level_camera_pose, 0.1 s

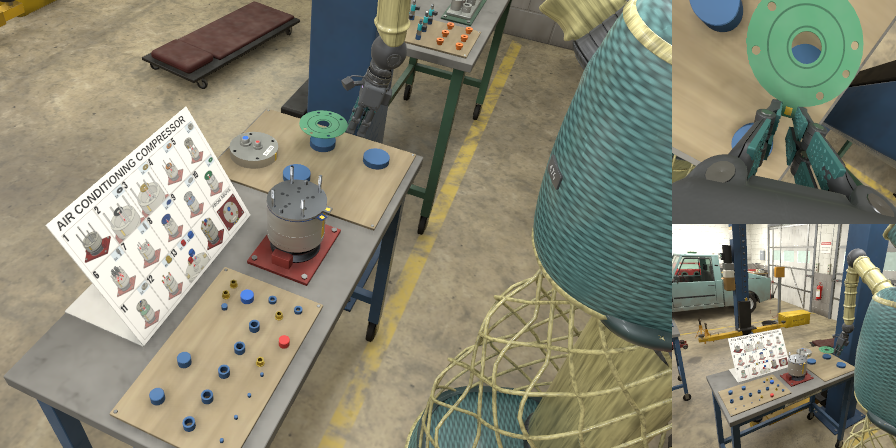R 120 908 1327, -24 97 2, 9 0 100, 17. Camera 991, 5 69 72, 100 -7 0
R530727582476597502509500600017

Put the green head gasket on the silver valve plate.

R528716572476597502509500600000
